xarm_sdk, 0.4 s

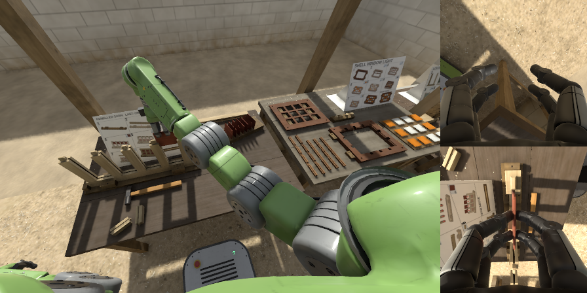R 604 108 1045, -3 0 -100, -100 -2 3, 0, tips 18 -5 146, 18 9 146, -18 8 146, -18 -6 145. L 243 692 755, 5 14 -99, 70 70 13, 50, tips 18 33 147, 18 -33 146, -18 -33 146, -18 33 147. Base. Head -14 53. Camera 105 -15 1539, 59 -15 -80, -24 -97 0
right.set_servo_cartesian([603.8, 108.3, 1045.0, 178.4, 0.0, -88.6])
right.set_gripper_position(0)
right.move_thumb(18.3, -5.4, 146.3)
right.move_index(18.4, 8.5, 146.4)
right.move_middle(-18.4, 7.6, 146.3)
right.move_ring(-18.4, -6.3, 145.3)
left.set_servo_cartesian([242.9, 692.0, 755.1, 172.3, -3.8, 135.5])
left.set_gripper_position(337)
left.move_thumb(18.4, 33.0, 146.6)
left.move_index(18.4, -33.0, 146.3)
left.move_middle(-18.4, -32.9, 146.4)
left.move_ring(-18.4, 33.1, 146.5)
base.move(0.0, 0.0, 0.0)
head.move(-14.1, 52.6)

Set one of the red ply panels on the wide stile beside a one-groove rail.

right.set_servo_cartesian([604.0, 109.3, 970.2, 178.5, 0.0, -88.7])
right.move_thumb(17.8, 24.7, 126.3)
right.move_index(18.4, -35.1, 112.7)
right.move_middle(-18.4, -35.6, 112.7)
right.move_ring(-18.4, 33.5, 112.5)
left.set_servo_cartesian([243.2, 692.2, 755.0, 172.3, -3.8, 135.5])
left.move_thumb(18.4, 32.9, 146.6)
left.move_index(18.4, -33.1, 146.2)
left.move_middle(-18.4, -33.1, 146.3)
left.move_ring(-18.4, 33.5, 146.5)
base.move(-0.1, -0.1, 0.0)
